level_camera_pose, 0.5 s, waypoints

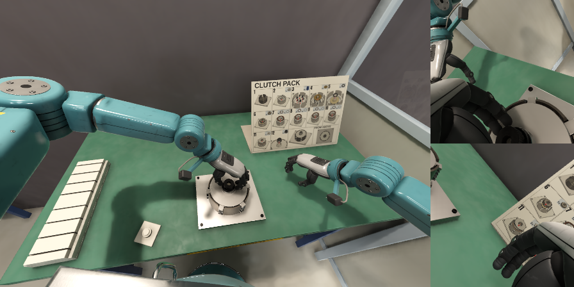R 283 477 283, -5 99 11, -43 -12 89, 40, tips 15 19 124, 23 74 125, 7 74 125. L 44 444 236, -1 100 1, -99 -1 10, 38, tips 15 -20 124, 24 -73 125, 6 -73 125. Base. Camera 545, 0 74 68, 100 0 0
R571619321495599511457488589040t500500500i500500500m500500500 L511611309499600501401499510038t500500500i500500500m500500500 B500500500

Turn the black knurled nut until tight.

L511611309499600500421499439038
